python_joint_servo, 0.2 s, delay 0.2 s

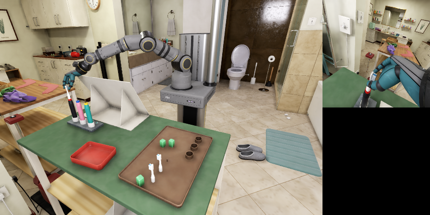R joints 29 52 -30 63 29 20 38, 536 -486 226, 54 -5 -84, 2 -100 7, 15, tips 13 20 105, 13 59 106, 6 37 61. Torso joints 582. Base. Camera 1044 420 507, -78 -46 -43, -49 87 -4
arm.servo_j([0.507, 0.906, -0.530, 1.097, 0.510, 0.356, 0.667])
arm.gripper.move(0.015)
arm.move_thumb(0.013, 0.020, 0.105)
arm.move_index(0.013, 0.059, 0.106)
arm.move_middle(0.006, 0.037, 0.061)
torso.move(0.582)
base.move(0.000, 0.000, 0.000)

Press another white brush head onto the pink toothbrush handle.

arm.servo_j([0.489, 0.832, -0.544, 1.113, 0.492, 0.412, 0.657])
arm.gripper.move(0.016)
arm.move_middle(0.006, 0.037, 0.062)
